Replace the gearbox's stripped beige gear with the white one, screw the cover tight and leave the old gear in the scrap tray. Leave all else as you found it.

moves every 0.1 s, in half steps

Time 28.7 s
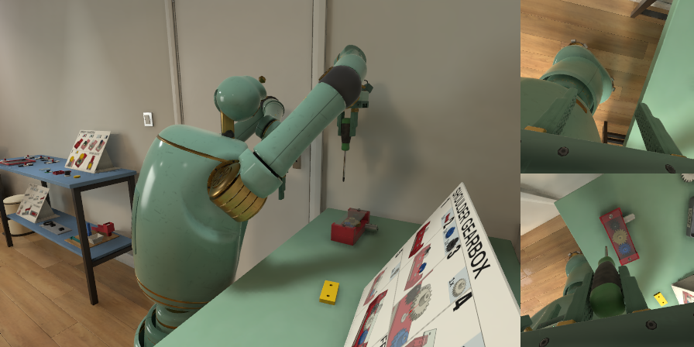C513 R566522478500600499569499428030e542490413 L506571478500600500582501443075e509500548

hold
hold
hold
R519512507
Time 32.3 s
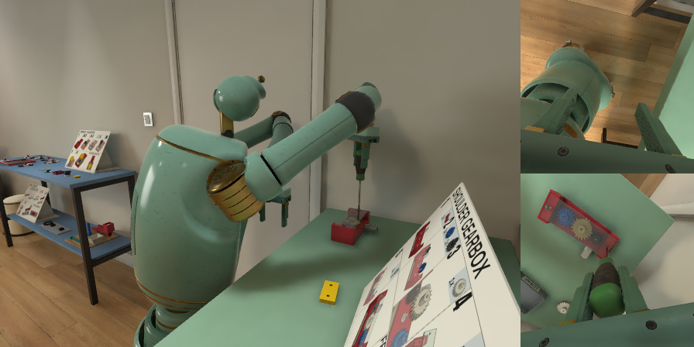C513 R580548483499600501466499594029e552503416 L508595479500600501582501443075e519515545

R502518501503386499500
R504518501502386501500
R504518501502386501500
R501518503501384503500
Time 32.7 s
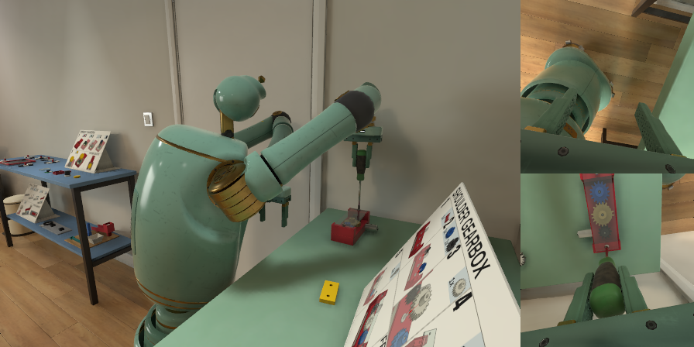C513 R580548482499600500408499538029e551503417 L509595479500600501582501443075e519515545

R501518503501384503500
R501518503501386503500
R502518501501386503500
R502518501499386502500
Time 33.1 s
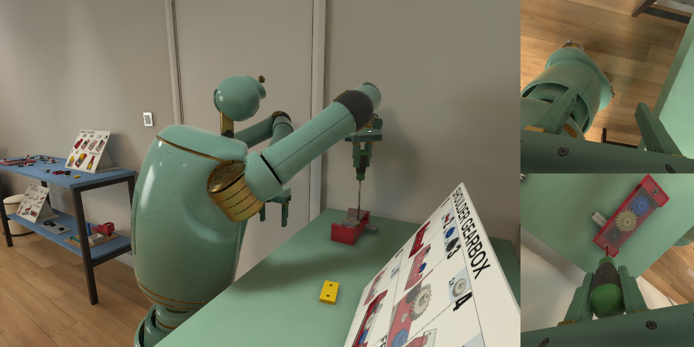C513 R580548482500600500410500457029e551503417 L509595479500600501582501443075e519515545

R502518501499386504500
R501518503497386503500
R501518503497386501500
R500518500499386502500
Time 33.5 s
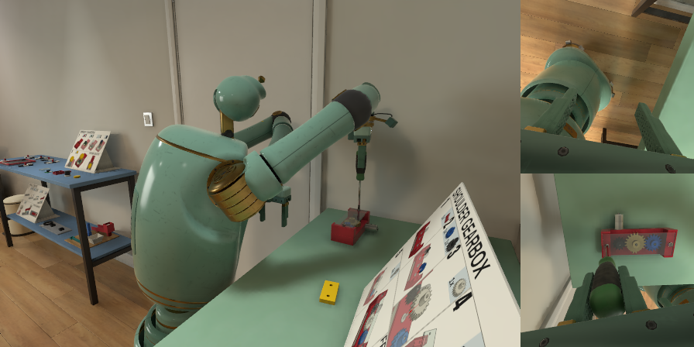C513 R581548483501600499471499404029e551502418 L508595479500600501582501443075e519515545

R502518501499386502500
R502518501497394501500
R501518503497434501500
R500518500497474501500
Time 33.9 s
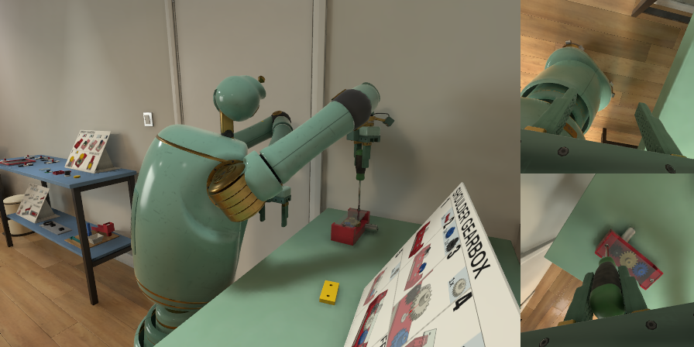C513 R581548483501600499531499405029e550502418 L508595479500600501582501443075e519515545

hold
hold
R501496498499500502500
R501476496501508503500
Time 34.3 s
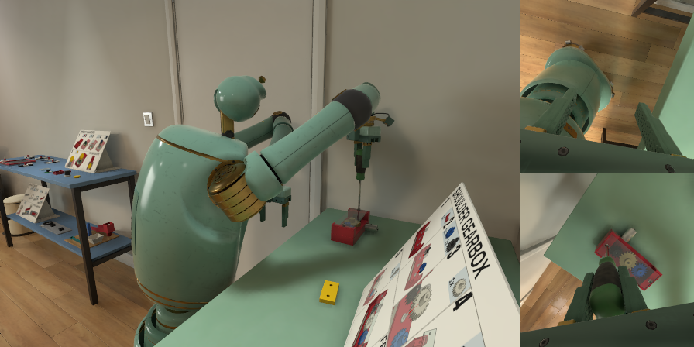C513 R581548483500600499531499405029e550502418 L509595479500600501582501443075e519515545

R501472496502548501500
R497484497501592498500
R497498497500612500500
R499500497500616500500
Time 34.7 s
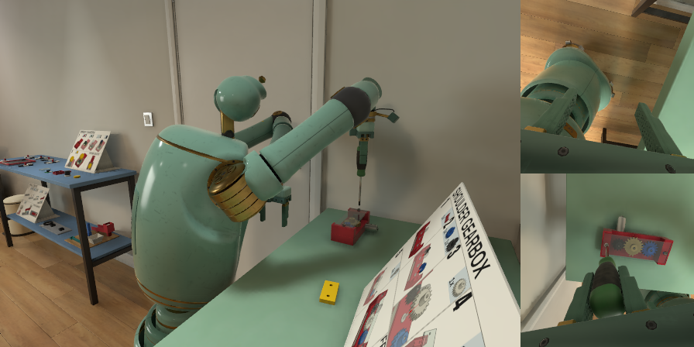C513 R581545482500600500467500406029e549501418 L509595479500600501582501443075e519515545

R499500497500616500500
R496498499500616500500
R496498499500616500500
R498500499500616500500
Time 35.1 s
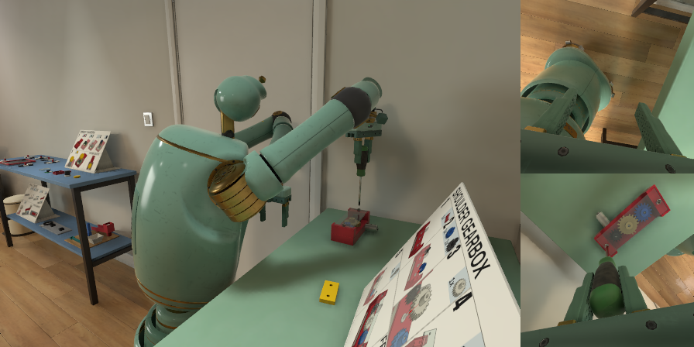C513 R580545482499600499407499463029e550501418 L509595479500600501582501443075e519515545

R498500499500616500500
R498498499500618500500
R497498501500618500500
R497498501501616498500
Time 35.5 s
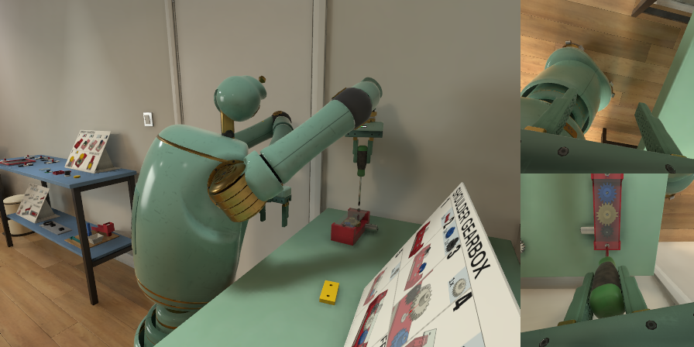C513 R580545482499600500411499546029e550501417 L509595479500600501582501443075e519515545

R497500501501616498500
R497498501500616500500
R497498501500616500500
R497498501500616500500
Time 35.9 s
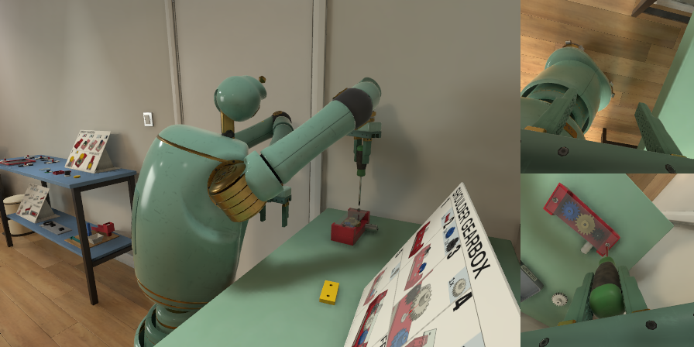C513 R580545483500600500476500597029e550501417 L509595479500600501582501443075e519515545

R497500501500618500500
R499500502500618500500
R499498502500616500500
R500498500500618500500
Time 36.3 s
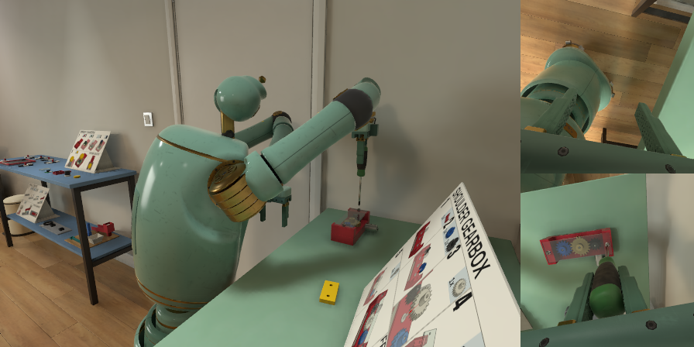C513 R580545483500600500558500581029e550502417 L509595479500600501582501443075e519515545

R500498500500616500500
R500500500500608500500
R500500500500570500500
R498498499
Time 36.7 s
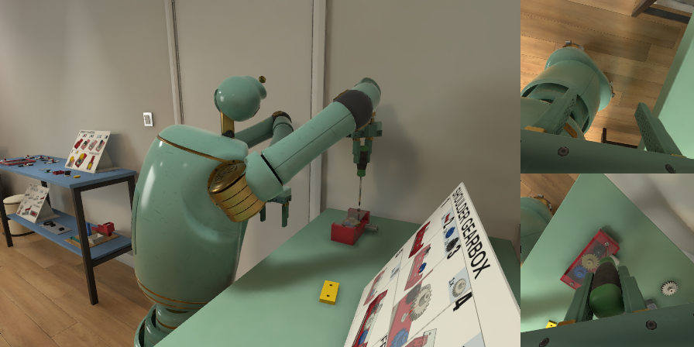C513 R581545483501600500595499532029e551502418 L509595479500600501582501443075e519515545

R498498499500504500500
hold
hold
R499508502500494500500
R499516502500490500500
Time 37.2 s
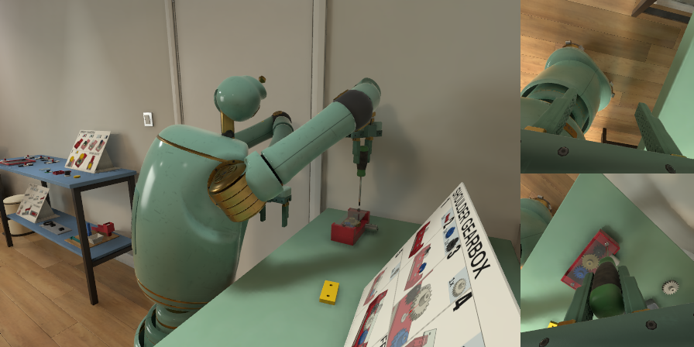C513 R580546483501600500595500533029e551503418 L509595479500600501582501443075e519515545

R497520501
R498518499502490501500
R498510499500452500500
R498508499500410500500
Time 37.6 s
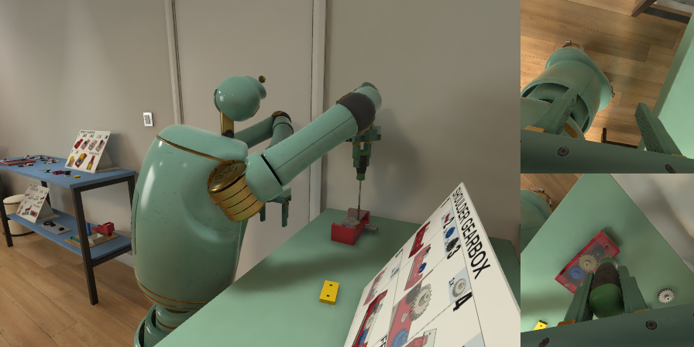C513 R580548483501600501588499548029e552504417 L509595479500600501582501443075e519515545

R500508500500388500500
R500508500500384500500
R500506500500384500500
R500506500500384500500
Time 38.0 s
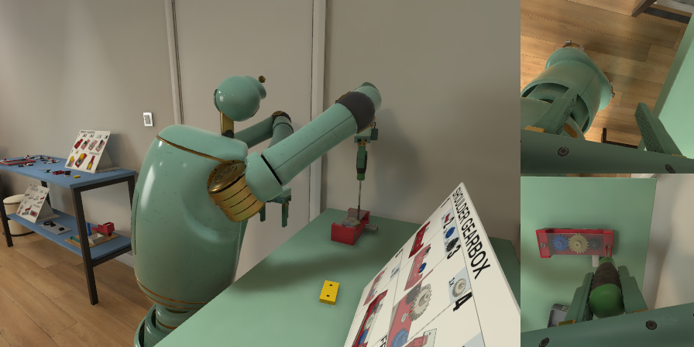C513 R580548483500600501524499597029e552503417 L509595479500600501582501443075e519515545

R500506500500384500500
R498506499500384500500
R500506500500384500500
R501506498500384500500
